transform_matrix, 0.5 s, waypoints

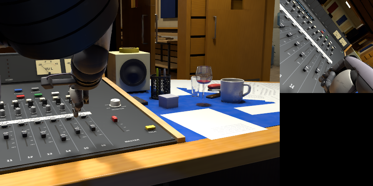R 500 84 889, 18 16 -97, 76 61 24, 0, tips 18 37 68, 14 40 105, 5 36 62, -9 34 55. Camera -170 -332 1092, 92 35 -20, 35 -94 -1
matrix: -0.628 0.757 0.181 0.500 0.778 0.608 0.160 0.084 0.011 0.242 -0.970 0.889; gripper: 0.000; thumb: 0.018 0.037 0.068; index: 0.014 0.040 0.105; middle: 0.005 0.036 0.062; ring: -0.009 0.034 0.055

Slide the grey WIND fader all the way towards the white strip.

matrix: -0.708 0.677 0.201 0.502 0.706 0.681 0.197 0.127 -0.004 0.281 -0.960 0.853; thumb: 0.018 0.038 0.068; middle: 0.005 0.036 0.063
